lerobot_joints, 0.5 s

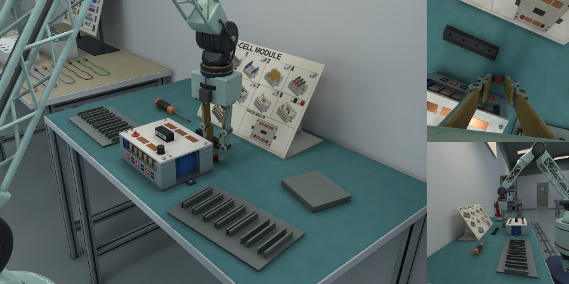R joints 73 33 106 0 40 0, 242 -702 37, 0 0 -100, -96 -29 0, 38. Torso joints 10. Camera -680 3 668, 71 -53 -46, -60 -80 0
{"j1.pos": 73.3, "j2.pos": 33.5, "j3.pos": 106.3, "j4.pos": 0.2, "j5.pos": 40.5, "j6.pos": -0.2, "grip.pos": 21, "t1.pos": 9.6}

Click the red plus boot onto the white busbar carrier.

{"j1.pos": 73.3, "j2.pos": 34.0, "j3.pos": 106.6, "j4.pos": 0.2, "j5.pos": 39.6, "j6.pos": -0.2, "grip.pos": 0, "t1.pos": 9.7}
